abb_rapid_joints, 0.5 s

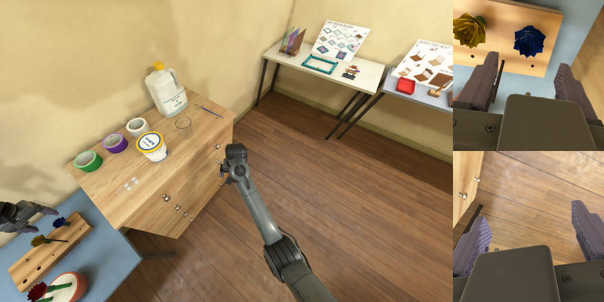R joints 31 -12 -28 73 17 -106 14, 545 0 904, 0 0 -100, 0 -100 0, 94. L joints 30 89 -55 59 -68 12 123, 269 766 915, 0 -1 -100, 88 -48 0, 66. Torso joints 634. Base. Camera 230 6 1594, 55 5 -83, 9 -100 0
T_ROB_R: MoveAbsJ [30.5,-12.0,-28.1,73.0,17.1,-105.9,13.6], vmax, fine, tool0;
T_ROB_R: g_MoveTo 94.0;
T_ROB_L: MoveAbsJ [30.3,89.0,-55.2,58.8,-68.5,12.3,123.0], vmax, fine, tool0;
T_ROB_L: g_MoveTo 66.2;
Set_torso [633.6];
Set_base [0.0,0.0,0.0];

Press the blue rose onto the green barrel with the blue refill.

T_ROB_L: MoveAbsJ [29.3,87.4,-56.1,57.5,-65.9,12.2,123.1], vmax, fine, tool0;
